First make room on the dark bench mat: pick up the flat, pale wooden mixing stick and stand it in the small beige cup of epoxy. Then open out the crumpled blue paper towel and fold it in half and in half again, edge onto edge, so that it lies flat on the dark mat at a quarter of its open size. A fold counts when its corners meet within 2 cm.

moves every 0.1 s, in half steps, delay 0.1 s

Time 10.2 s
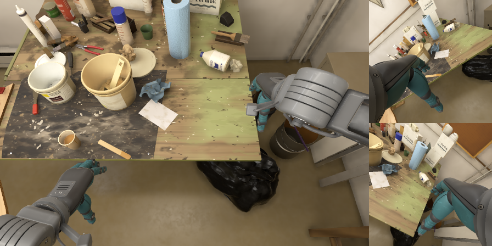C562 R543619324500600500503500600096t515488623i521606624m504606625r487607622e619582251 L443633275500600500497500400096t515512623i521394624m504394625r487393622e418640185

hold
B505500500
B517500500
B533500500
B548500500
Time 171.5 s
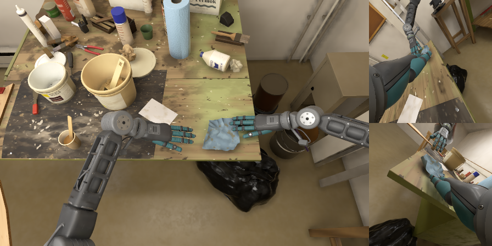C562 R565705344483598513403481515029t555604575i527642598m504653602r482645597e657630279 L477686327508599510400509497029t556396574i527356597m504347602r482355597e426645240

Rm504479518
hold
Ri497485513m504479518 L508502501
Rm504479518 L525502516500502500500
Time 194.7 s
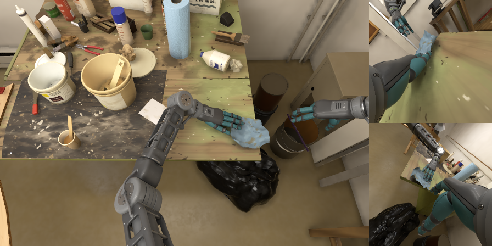C562 R605672337494599511406491532096t515488623i524606624m506606625r490540567e685607257 L527705352523597507404522518030t555396574i527356595m504346601r482357600e462655273

Lr500500499
Lr500501500
Li503526520r500501500
Li503526520
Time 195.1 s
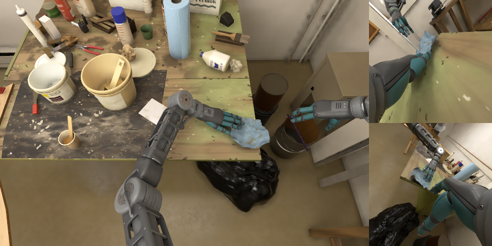C562 R605672337494599511406491532096t515488623i524606624m506606625r490540567e685607257 L527705352523597507404522518030t555396574i527356596m504346601r483358601e462655274

Li503526520m498528522r500497495
Lr500500498
Lr500496492
Lr500499496
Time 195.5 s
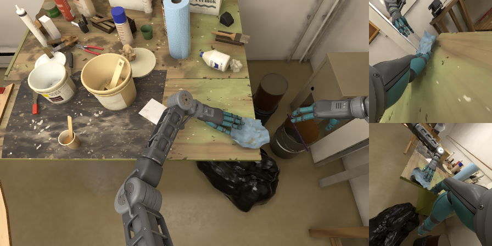C562 R605672337494599511406491532096t515488623i524606624m506606625r490540567e685607257 L527705352523597507404522518029t555396574i527356596m504346601r483357600e462655273

Lr500496491
Li503525520r500499499
Lm498527522r500500502
hold
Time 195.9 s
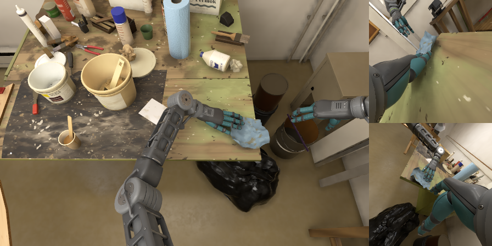C562 R605672337494599511406491532096t515488623i524606624m506606625r490540567e685607257 L527705352523597507404522518030t555396574i527356596m504346601r483354595e462655274

hold
hold
hold
Lm498528523
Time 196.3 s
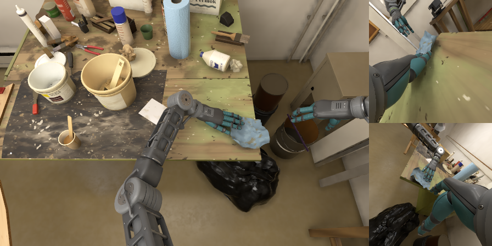C562 R605672337494599511406491532096t515488623i524606624m506606625r490540567e685607257 L527705352523597507404522518030t555396574i527356596m504346601r483356598e462655274

hold
Lm498529523
hold
hold
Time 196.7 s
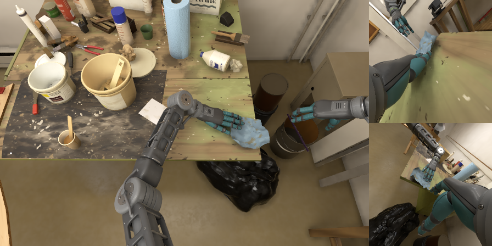C562 R605672337494599511406491532096t515488623i524606624m506606625r490540567e685607257 L527705352523597507404522518030t555396574i527356596m504346601r483356598e462655274

hold
hold
hold
Li504525521
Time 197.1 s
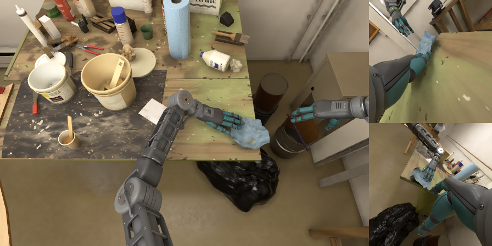C562 R605672337494599511406491532096t515488623i524606624m506606625r490540567e685607257 L527705352523597507404522518030t555396574i527356596m504346601r483356598e462655274

hold
hold
Li504524520
hold
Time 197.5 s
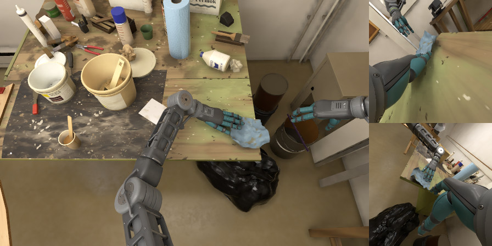C562 R605672337494599511406491532096t515488623i524606624m506606625r490540567e685607257 L527705352523597507404522518030t555396574i527356596m505346601r483356598e462655274

hold
hold
hold
Li503524519
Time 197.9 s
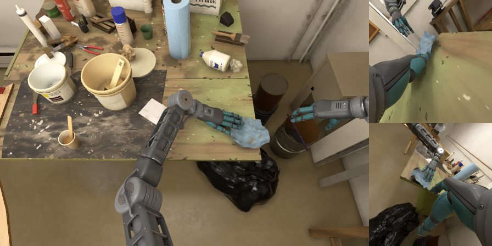C562 R605672337494599511406491532096t515488623i524606624m506606625r490540567e685607257 L527705352523597507404522518030t555396574i527356596m505346601r483356598e462655274

Lm497529522
hold
Li503525519
hold
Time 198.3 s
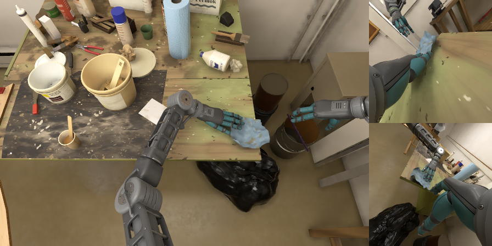C562 R605672337494599511406491532096t515488623i524606624m506606625r490540567e685607257 L527705352523597507404522518029t555396574i527356596m504346601r483356598e462655274

hold
Lm497528522
Li503525520
hold
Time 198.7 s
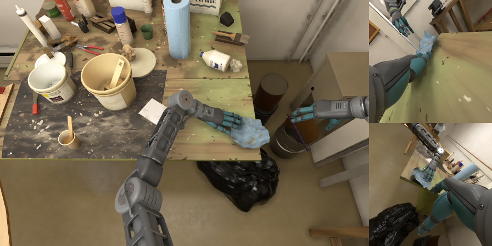C562 R605672337494599511406491532096t515488623i524606624m506606625r490540567e685607257 L527705352523597507404522518029t555396574i527356596m504347602r483356598e462655274

hold
hold
hold
hold
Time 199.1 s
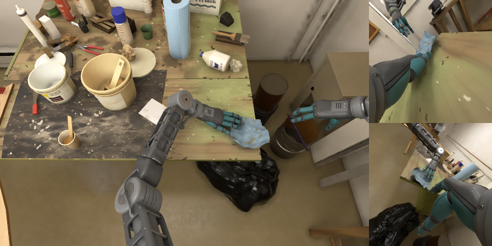C562 R605672337494599511406491532096t515488623i524606624m506606625r490540567e685607257 L527705352523597507404522518030t555396574i527356596m504346601r483356598e462655274

Lm497528522
hold
hold
hold
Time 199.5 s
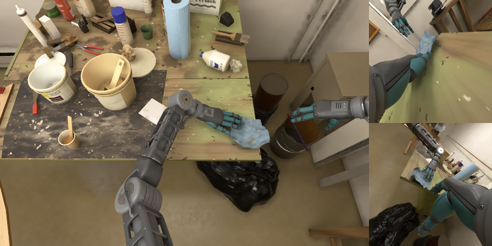C562 R605672337494599511406491532096t515488623i524606624m506606625r490540567e685607257 L527705352523597507404522518030t555396574i527356596m504346601r483356598e462655274

hold
Lm497527522
hold
hold
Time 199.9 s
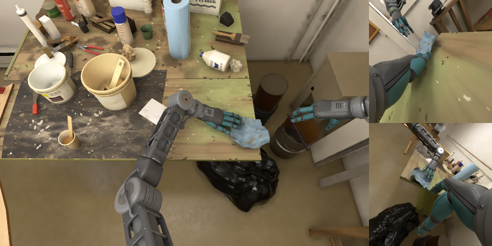C562 R605672337494599511406491532096t515488623i524606624m506606625r490540567e685607257 L527705352523597507404522518030t555396574i527356596m504346601r483356598e462655274

hold
Li503525521
hold
hold
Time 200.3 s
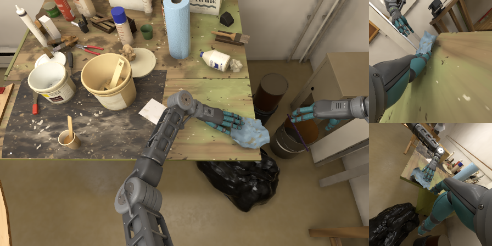C562 R605672337494599511406491532096t515488623i524606624m506606625r490540567e685607257 L527705352523597507404522518030t555396574i527355596m504346601r483356598e462655274

Li503525520m497528523
hold
Lm497529523
Li503526521
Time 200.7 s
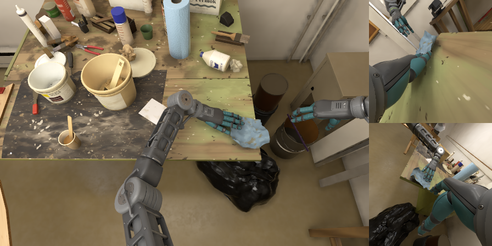C562 R605672337494599511406491532096t515488623i524606624m506606625r490540567e685607257 L527705352523597507404522518030t555396574i527356596m504346601r483356598e462655274

hold
hold
R498504497500500503500t500503501i500497501m500497500 Li503526520
R493506498501498504500t500506501i500495501m500495500 Lm497529523
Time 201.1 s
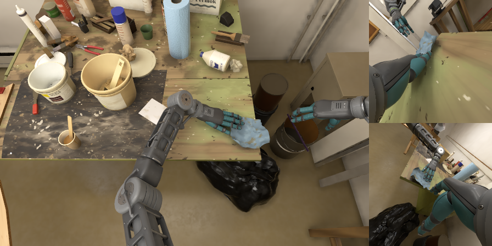C562 R605672337494599511406491532096t515488623i524606624m506606625r490540567e685607257 L527705352523597507404522518030t555396574i527356596m504346601r483356598e462655274

R487510500500498510500t500505501m500495500 Li503527521
R484512502500498513500t500507501m500499500r500500499
R484514502501498514500t500516502i500494501m500494500r500500497 Lm497529522
R484512502503496513500t500506500i500495500m500495500r501500500
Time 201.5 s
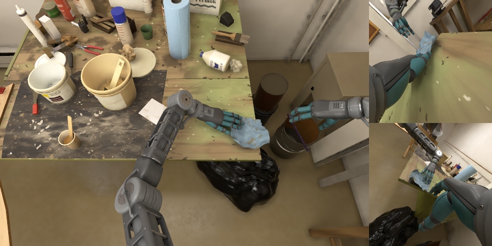C562 R602673338487599511406484531090t515496624i524600625m506602625r490540566e684610258 L527705352523597507404522518029t555396574i527356596m504346601r483356598e462655274

R482512504502496516500m500495500r500500501
R484512505501496514500t500499499i500498499m500495500 Lm497529522
R484514502501498514500i500496500m500495500
R484512502501498514500t500505500i500495500m500495500
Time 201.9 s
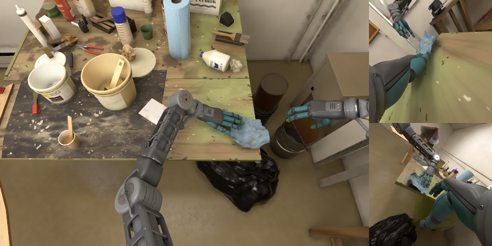C562 R599675340477597512407475528078t515502624i524594625m506594625r490540566e684614259 L527705352523597507404522518029t555396574i527356597m504346602r483356598e462655274

R484514502501498514500i500495500m500495500
R482514504501496514500t500505500i500495500m500495500
R482514504502496516500t500504500i500495500m500495500
R482514504502496516500t500505500i500498500m500498500r500500499
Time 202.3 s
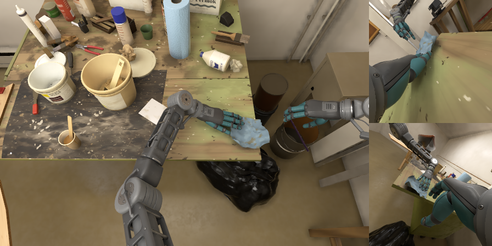C562 R595677341468594513410465526066t515507624i524588625m506588625r490540566e682619260 L527705352523597507404522518029t555396574i527356597m504346602r483356598e462655274

R482514504501498514500t500514499i500494500m500494499r500500497
R482514504501498514500t500504500m500495500r501500500
R484514502501498514500t500503500i500495500m500495500r500500501
R483512501503496513500t500502501i500495500m500496501
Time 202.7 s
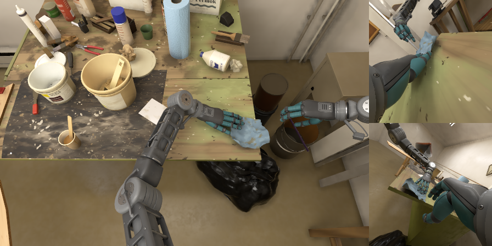C562 R592679343458590514413456524051t515516624i524582625m506582625r490540565e680626261 L527705352523597507404522518029t555396574i527356597m504346602r483356598e462655274

R482512504503496513500t500503500i500495500m500495500
R482514504501498514500t500503500i500495500m500495500
R482514504501498514500t500504500i500495500m500495500e483542498
R484514502501498514500t500501500i500499500m500499500
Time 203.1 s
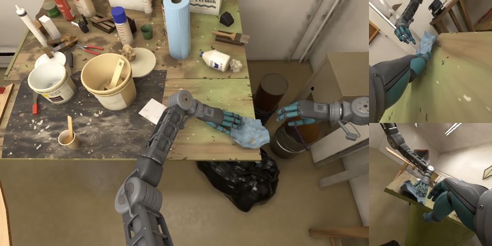C562 R588681345449585514418448521043t515518624i524576625m506576625r490540566e678632262 L527705352523597507404522518029t555396574i527356597m504346602r483356598e462655274

R486512501501496512500t500509498i500495499m500496499r500500498
R490510500502498509500t499500500i500499500m500499500r501500500
Rt500509498i500495499m500495499r500500499e492518499
R498506494500500503500t500498501i500501501m500501501r500500501
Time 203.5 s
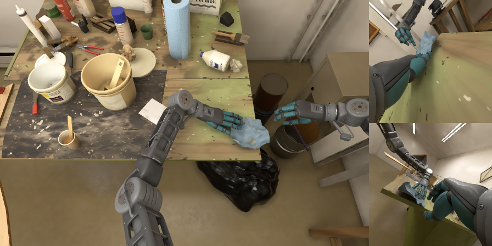C562 R585683346443581514421441519035t515523624i524572625m506573625r490540565e674638262 L527705352523597507404522518029t555396574i527356597m504346602r483356598e463655274

Ri500500501m500500501
hold
Rt500498500
R501500494 L487552487
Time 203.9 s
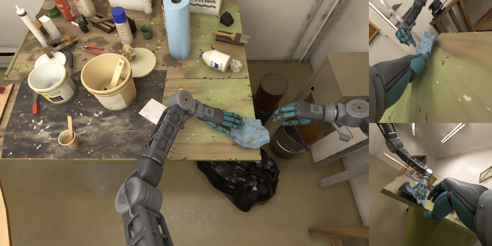C562 R585683346442581514422441519035t515522625i524572626m506573626r490540566e674640261 L527705352523597507404522518029t555396574i527356597m504346602r483356598e463655274

R504502489i500500499 L492552483501500530500 B502500502
R509502483499502498500 L497552480 B505500505
R514502476499504498500 L503554475501502530500i503526520 B508500508
R518502471500504500500 L508552474501504530500 B510500510
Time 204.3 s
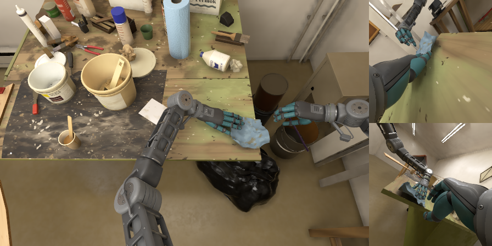C562 R585683346443581514421441519036t515521624i524572625m506573626r490540566e675640261 L527705352524597507404522518029t555396574i526356597m504347602r483356598e462655274

R523504464500504500500 L511552469501504530500 B512500512
R525504460498504501500 L514552466501504530500 B514500514
R528502458498506501500 L517552464502504532500i504526520e498500501 B515499515
R527502456500506500500 L517552464502506532500 B516499516
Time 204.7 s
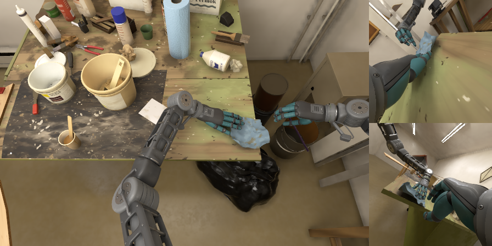C562 R585683346443581514421441519036t515521624i524572625m506573626r490540566e678638264 L527705352524597507404522518029t555396574i526356597m504347602r483356598e460657274

R530502454500506500500 L519554462499506531500 B517499517
R528502455500506500500 L520554461499506531500m498528522 B517499517
R528504458498506501500 L517554464501504530500 B516499516
R526502459500506500500e529478465 L515554463501504530500 B515499515
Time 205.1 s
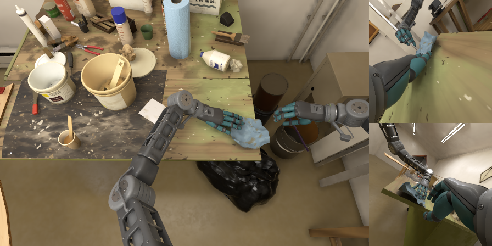C562 R585683346443581514421441518036t515521624i524572625m506573626r490540566e683636268 L527705352523597507404522519029t555396574i527356597m504347602r483356598e457657276

R523502462498506501500 L511554466499504531500 B514498514
R520502467500506500500 L509552470500504533500 B512498513
R516502472 L506552472 B510499511
R512502476500502500500 L502552476501502530500m497529522 B508500508
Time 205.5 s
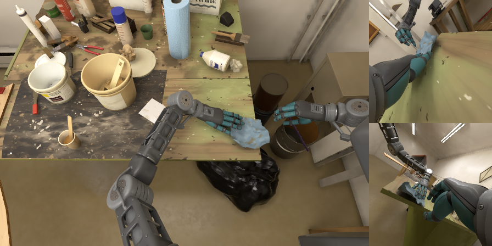C562 R585683346443581514421441519036t515521624i524572625m506573626r490540566e686633272 L527705352523597507404522518029t555396574i527356596m505346602r483356598e456659276

R506502482 L495552481 B505499505
L489552486
R501502492
hold
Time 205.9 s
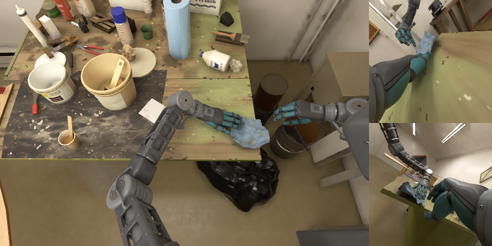C562 R585683346443581514421441518036t515521624i524572625m506573626r490540566e687631273 L527705352524597507404522518029t555396574i527356597m505347602r483356598e455659276

hold
hold
L499502496500500500500
R492508496500502500500t500497500i500503500m500502499
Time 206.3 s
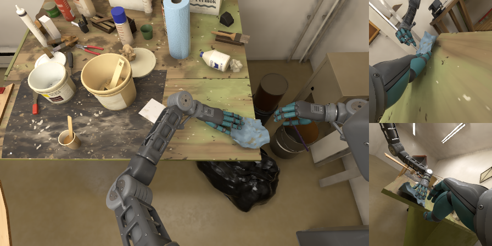C562 R586683346443581514421441518036t515521624i524572625m506573626r490540566e688631273 L527705352525597507404523518029t555396574i527357597m504347602r483356598e455659276

R474522495500508503500e492526499 Li503523515m498525517r500499500
R454534500501514504500e482550496 Li502511507m499518511
R446540502501516504500m500501500e475564497 Li502508505m499515509
R447534503501512504500e471560502 Li501506504m498513508
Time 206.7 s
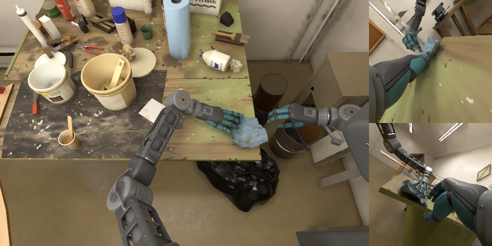C562 R580687346442580518424440523041t515519624i524575625m506575625r490540566e686636273 L528702352530595506406529518015t555396574i528370609m504361615r483354597e455660276

R454522506e473544508 Li501504503m498511507
R462510507501504502500t500505500i500496500m500496500e478526514 Li501503502m498509507
R468506507 Li500502501m499508506
R474506505500500500500t500505500i500496500m500496500 Li500504502m499507505
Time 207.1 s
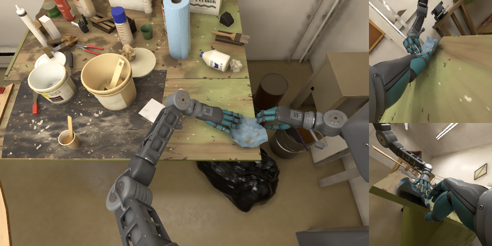C562 R570691348442578521426438526037t515521624i524573625m506573625r490540566e681645274 L527703352529595507406528518018t555396574i528367607m504358613r483355598e455660276

R485504504t500504500i500496500m500496500 Li500500501m499506504
Rt500503500i500496500m500496500 Li500499500m500505504
Rt500503500i500496500m500496500 Li500503503m500504504
Rt500504500i500496500m500496500 Li500503503m501503503
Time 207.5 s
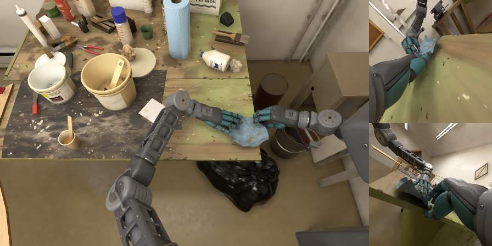C562 R568692348442579520426438525027t515526624i524568625m506568625r490540566e678647277 L527704352528596507405527518022t555396574i527364604m503354610r483355598e455660276

Rt500504500i500496500m500496500 Li500503502m501503503
Rt500504500i500496500m500496500 Li500502502m501502502
Rt500504500i500496500m500496500 Li500502501m502501501
Rt500504500i500496500m500496500 Li500501500m502501501
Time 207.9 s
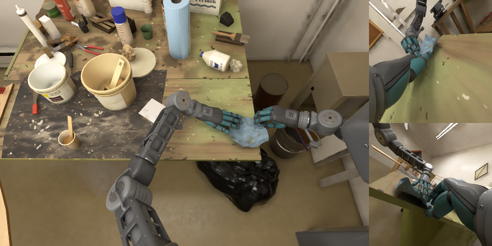C562 R568692348442579520426438525018t515530624i524563625m506563625r490540566e679647277 L527704352527596507405526518024t555396574i527362603m503352608r483355598e455660276

Rt500504500i500496500m500496500 Li501500500m502501501
Rt500504500i500496500m500496500 Li501498498m502501501
R499500498t500504500i500496500m500496500 Li501497497m502500500
Rt500504500i500496500m500495500 Lm503500500
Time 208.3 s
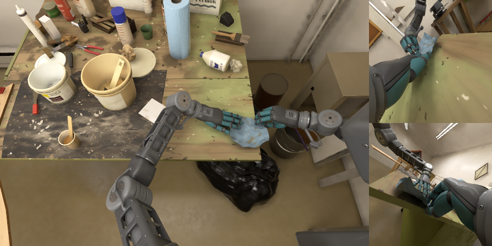C562 R568692348442579520426438525008t515535624i524558625m506558625r490540566e679647277 L527705352526596506405525518027t555396574i527359599m503349605r483355598e455660276

Rt500504500i500495500m500495500 Li500498498m503500500
R500502500t499504500i500495500m500495500 Lm502500500
Rt499504500i500495500m500495500
Rt500505500i500495500m500495500
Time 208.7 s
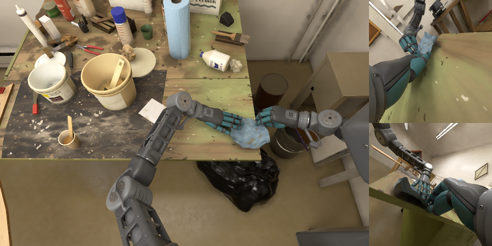C562 R568692348442579520426438525000t515539625i524553626m506552625r490540566e678647277 L527705351525597506404524518029t555396574i527356596m505346602r483355598e455660276

Rt500506500i500494499m500495500
Rt500507499 Li499501501
Rt500508497i498496498m500496497
Rt502524490i495489495m499488493r500500498
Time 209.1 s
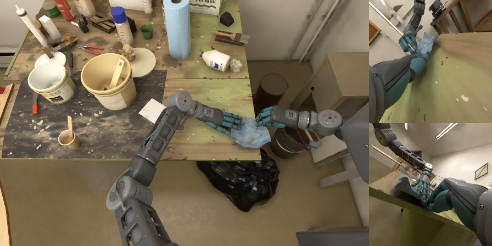C562 R568692348442579520426438525000t515539626i525550626m507550627r490540566e678647277 L527705351525597507404523518029t555396574i527356596m505346602r483355598e455660276

Rt504537482i493482492m497482489r500500497
Rt506542477i493479490m496479487
Rr500500497 Lm501502502
Rr500500497
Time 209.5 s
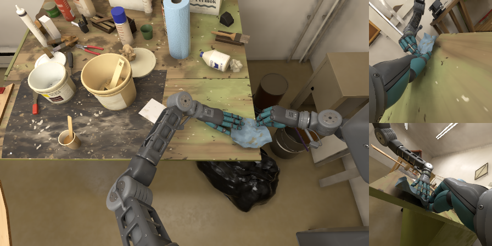C562 R568692348442579520426438525000t516541625i524548625m507548626r490540563e678647277 L527705351525597507404523518029t555396574i527356596m505346601r483355598e455660276

hold
Rr500500497
Lm501503502
Rr500501497 Li500502502
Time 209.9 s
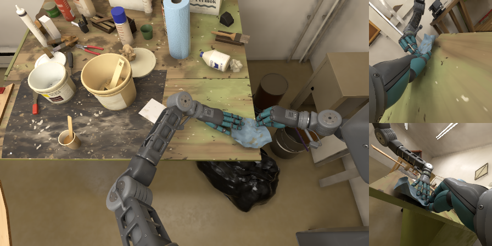C562 R567692348442579520426438525000t516542625i525548625m506548626r490540559e678647277 L527705351525597507404523518029t555396574i527356596m505346601r483355598e455660276

hold
Rr500501498 Lm500503503
Rr500501499 Lm500502503
Rr500501499
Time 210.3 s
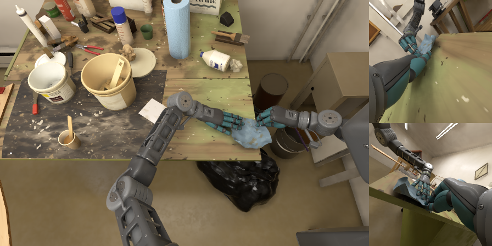C562 R568692348442579520426438526000t516542625i525548625m506547625r490541557e678647277 L527705351525597507404523518029t555396574i527356596m505347601r483355598e455660276

Rr500502499 Li500502502m500503504
R503500500 Lm500502503
R507500499 Lm500502503
R511500501 Li500501502
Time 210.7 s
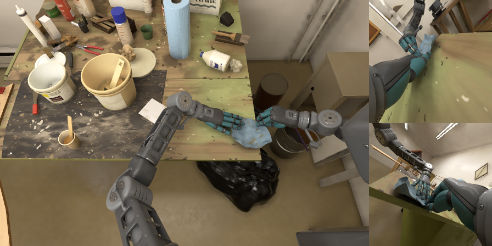C562 R568692348442579520426438525000t516542625i525548625m506547625r490543556e678647277 L527705351525597507404523518029t555396574i527357597m505347602r483355598e455660276

R513500500
R514500502 Lm500503504
R513500500
R514500502
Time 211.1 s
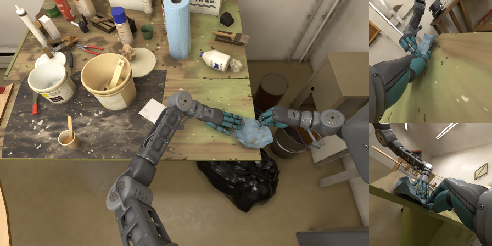C562 R570692348441579520426438526000t516542625i525548625m506547625r490544556e679647276 L527705351525597507404523518030t555396574i526356596m504346601r483355598e455660276

R513500500 Lm501503503
R513500500 Lm501503504
R513500500 Li501502502m501503503
R514500502 Lm501504504
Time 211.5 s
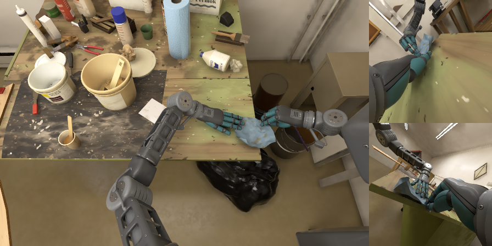C562 R573692348441579520426438525000t516542625i525548625m506547626r490544556e680646274 L527705351525597507404523518029t555396574i526356597m504346602r483355598e455660276

R514500502e503504488 Lm501504503
R514500502 Li501502502m501504503
R513500500 Li501502502
R513500500
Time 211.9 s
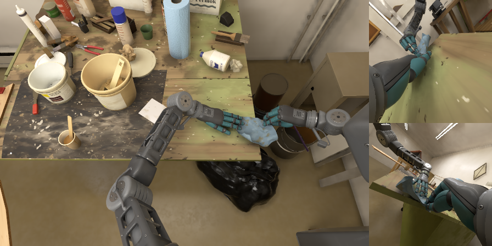C562 R575692349441578520426438525000t516542625i525549625m506547626r490544556e681647273 L527705351525597507404523518029t555396574i527357597m504347602r483355598e455659276

R514500502 Lm501503504
R514500502
R514500502
R510500500 Li500502502
